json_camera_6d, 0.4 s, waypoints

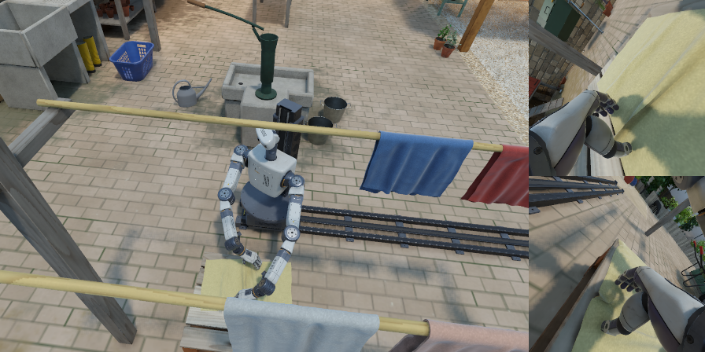R -79 541 1964, -1 76 65, 99 8 -8, 74, tips 15 2 124, 21 91 126, 4 91 126, -13 92 122, -27 93 108. L -112 713 1793, -11 80 59, 99 15 -1, 67, tips 15 -6 125, 21 -88 125, 4 -88 126, -12 -89 121, -28 -90 109. Base. Camera 2065, 4 -69 -72
{"right": {"position": [-0.079, 0.541, 1.964], "rotation": [0.110, -0.641, 0.760, 0.994, 0.077, -0.079], "gripper": 0.074, "thumb": [0.015, 0.002, 0.124], "index": [0.021, 0.091, 0.126], "middle": [0.004, 0.091, 0.126], "ring": [-0.013, 0.092, 0.122], "little": [-0.027, 0.093, 0.108]}, "left": {"position": [-0.112, 0.713, 1.793], "rotation": [0.093, -0.581, 0.808, 0.989, 0.146, -0.009], "gripper": 0.067, "thumb": [0.015, -0.006, 0.125], "index": [0.021, -0.088, 0.125], "middle": [0.004, -0.088, 0.126], "ring": [-0.012, -0.089, 0.121], "little": [-0.028, -0.090, 0.109]}, "base": [0.000, 0.000, 0.000]}

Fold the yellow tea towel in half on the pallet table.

{"right": {"position": [-0.081, 0.546, 1.970], "rotation": [0.110, -0.640, 0.761, 0.994, 0.078, -0.079], "gripper": 0.074, "thumb": [0.015, 0.003, 0.125], "index": [0.021, 0.091, 0.126], "middle": [0.004, 0.091, 0.125], "ring": [-0.013, 0.092, 0.122], "little": [-0.027, 0.094, 0.108]}, "left": {"position": [-0.113, 0.722, 1.801], "rotation": [0.093, -0.581, 0.808, 0.989, 0.145, -0.009], "gripper": 0.068, "thumb": [0.015, -0.006, 0.125], "index": [0.021, -0.088, 0.125], "middle": [0.004, -0.088, 0.126], "ring": [-0.012, -0.089, 0.121], "little": [-0.028, -0.090, 0.109]}, "base": [0.000, 0.000, 0.000]}
